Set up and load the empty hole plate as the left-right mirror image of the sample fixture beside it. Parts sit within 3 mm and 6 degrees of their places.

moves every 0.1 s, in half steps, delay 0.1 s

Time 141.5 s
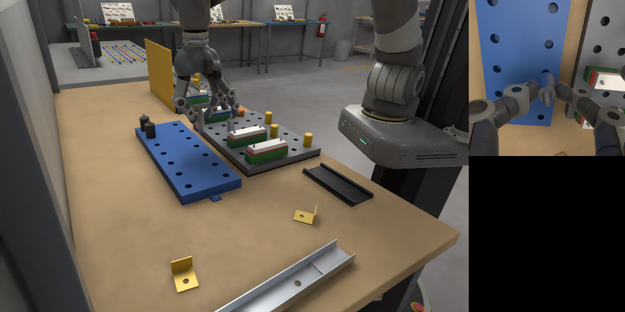C529 R483570433502600502585497553016t500479675i530595676m500518677r470595676e572468424

R604506514501524496500
R606506514500524498500
R603514516500524498500
R597528514501524496500
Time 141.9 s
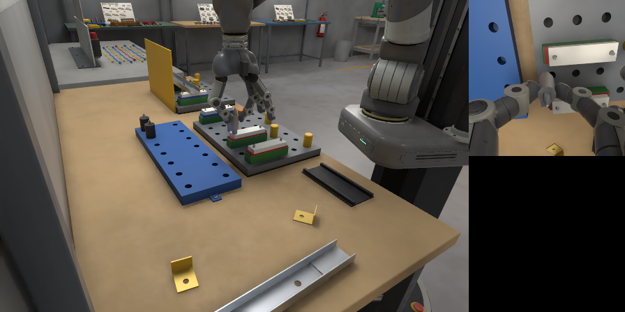C529 R506572436503600501593497536016t500479675i530595676m500518677r470595676e590458433

R574544510503518497500
R540554506502508499500
R516546502
R504522501
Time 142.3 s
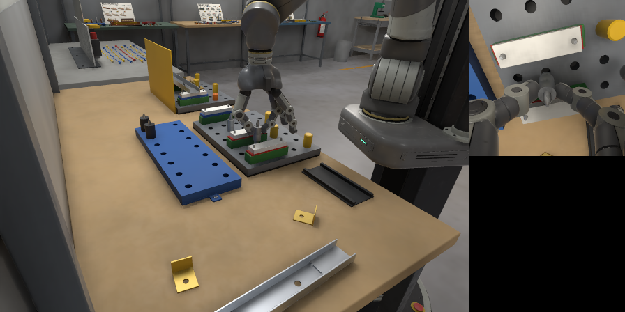C529 R520582438504600501596496526016t500479675i530595676m500518677r470595676e598455440

hold
hold
hold
R499500498500500502500
